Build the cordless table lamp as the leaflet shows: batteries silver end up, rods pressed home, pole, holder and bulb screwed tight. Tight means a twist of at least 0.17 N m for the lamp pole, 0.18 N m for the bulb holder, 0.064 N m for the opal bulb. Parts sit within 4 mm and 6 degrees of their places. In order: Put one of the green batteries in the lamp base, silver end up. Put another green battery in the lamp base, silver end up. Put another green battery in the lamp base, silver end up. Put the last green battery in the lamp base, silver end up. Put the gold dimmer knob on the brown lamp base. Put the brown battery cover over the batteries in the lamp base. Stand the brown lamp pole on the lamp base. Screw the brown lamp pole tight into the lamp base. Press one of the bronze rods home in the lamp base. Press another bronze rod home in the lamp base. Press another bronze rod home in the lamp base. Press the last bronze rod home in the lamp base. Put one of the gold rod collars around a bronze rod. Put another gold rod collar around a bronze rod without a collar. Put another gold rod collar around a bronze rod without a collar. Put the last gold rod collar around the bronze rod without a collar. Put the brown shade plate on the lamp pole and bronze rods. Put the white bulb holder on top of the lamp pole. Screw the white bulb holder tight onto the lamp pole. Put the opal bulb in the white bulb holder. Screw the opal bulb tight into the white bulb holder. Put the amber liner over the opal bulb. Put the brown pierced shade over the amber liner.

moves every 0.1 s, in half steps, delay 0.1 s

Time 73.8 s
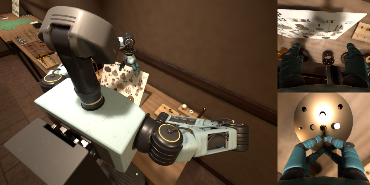C547 R528703341485599501500499600008t519489631i519513631m481507629r481495628e588609301 L486639432499600499587500451112t519566631i519434631m481434631r481566631e416602411

hold
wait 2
Rt500505498i500491496m500496498r500504498
Rt500501500i500499500m500499500r500501500
Rt500498500i500502500m500502500r500498500
Rt500496500i500504500m500504500r500496500
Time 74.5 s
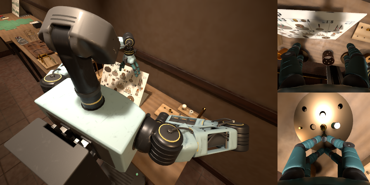C547 R528703341485599501500499600010t519488631i519514631m481508629r481495629e588609300 L486639433499600499587500451112t519566631i519434631m481434631r481566631e416602411

Rt500493500i500506500m500507501r500491501
Rt500493500i500506500m500508501r500490502
Rt500496500i500503500m500507502r500491502
Rm500505501r500493501
R498490500m500504501
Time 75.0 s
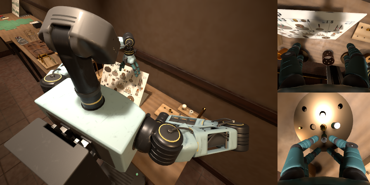C547 R528703341485599501500499600024t519480631i519520631m481517630r481483630e588609301 L486639433499600499587500451112t519566631i519434631m481434631r481566631e416602411

R498476500r500497501
R498454500
R499434498
R500422506500500498500
R507422520500500494500
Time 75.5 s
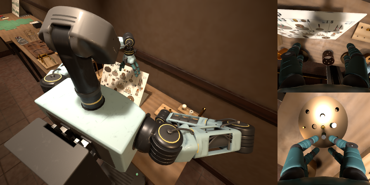C547 R528693341486599502500498600024t519480631i519520631m481520631r481480631e589604297 L486639433499600499587500451112t519566631i519434631m481434631r481566631e416602411

R516436543499500487500
R524460566498500483500
R528482575499500481500
R524494568499500481500
R516498550
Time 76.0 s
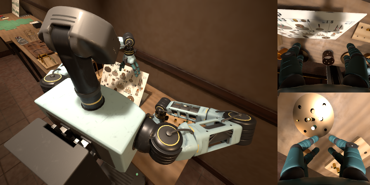C547 R534685354497600500500500600024t519480631i519520631m481520631r481480631e588600306 L486639433499600499587500451112t519566631i519434631m481434631r481566631e416602411

R510498527500500492500
R505500512
hold
R500500500
hold
hold
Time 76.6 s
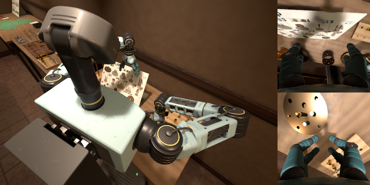C547 R535685357500600500500500600024t519480631i519520631m481520631r481480631e586600310 L486639433499600499587500451112t519566631i519434631m481434631r481566631e416602411

R499494498e499490504 L499494498
R499482498e499478504 L499482498e502484500
R499466498e500464502 L499464498e504468501
R499454498e500456500 L499452498e504456501
R499452498e500452502 L499452498e502452499
R499462498e500460502 L499464498e502460500
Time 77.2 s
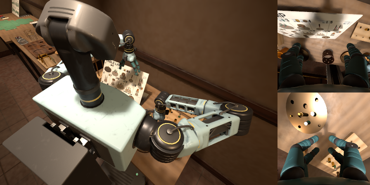C547 R535679357500600500500500600024t519480631i519520631m481520631r481480631e587593310 L486633433499600499587500451112t519566631i519434631m481434631r481566631e416595411

hold
hold
hold
R507502504500518498500t500499500i500501500m500501500r500499500
R518506511499540498500
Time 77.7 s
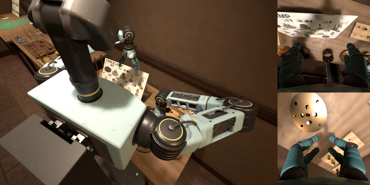C547 R535676357500600500500500600024t519480631i519520631m481520631r481480631e586590310 L486630433499600499587500451112t519566631i519434631m481434631r481566631e416592411

R530512520497572497500m500501500
R541516527495594495500 L499498498
R549518533495610495500
R551520534495616495500
R551520534495618495500e497512505
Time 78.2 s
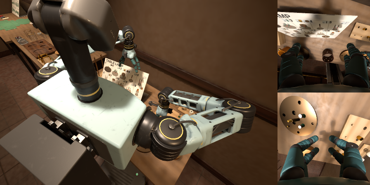C547 R542678361502600496550502587026t519479631i519521631m481521631r481479631e586593310 L486629433499600499587500451112t519566631i519434631m481434631r481566631e416592411

R550520531496618493500e493512511
R551518534496616493500e493512513
R551520534495616495500e493514511
R551520536495618497500
R550518538496618499500
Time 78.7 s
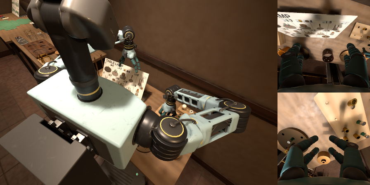C547 R555683369499600490600502508026t519479631i519521631m481521631r481479631e585596312 L486629433499600499587500451112t519566631i519434631m481434631r481566631e416592411

R551520536496618501500
R553520536497616503500
R551520534497616505500
R551520534497616505500
R552520532497618505500
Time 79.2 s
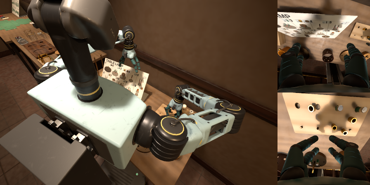C547 R565688376488599491569502428026t519479631i519521631m481521631r481479631e583601313 L486629433499600499587500451112t519566631i519434631m481434631r481566631e416592411

R552520530497618505500
R552520530497616505500
R548518531499608506500e492510508
R539514524499590504500
R528508520500568502500
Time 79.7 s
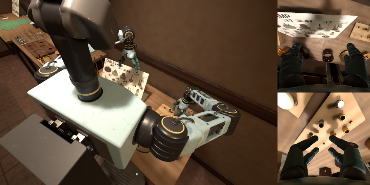C547 R575692384480598502491501400026t519479631i519521631m481521631r481479631e582604314 L487629433499600499587500451112t519566631i519434631m481434631r481566631e416592411

R515504512500542500500
R509502506500524500500
hold
hold
hold
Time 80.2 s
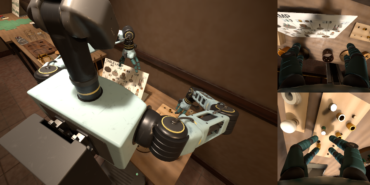C547 R579693386480598507466500406026t519479631i519521631m481521631r481479631e582605315 L486629433499600499587500451112t519566631i519434631m481434631r481566631e416592411

R500512498
R502526499
R502538500
R500540500
R498530500
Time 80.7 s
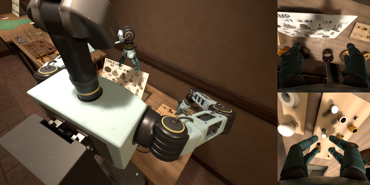C547 R579697386480598507466500406026t519479631i519521631m481521631r481479631e580607316 L486629433499600499587500451112t519566631i519434631m481434631r481566631e416592411

R499518498
hold
hold
hold
Rt500504500i500495500m500495500r500506500
hold
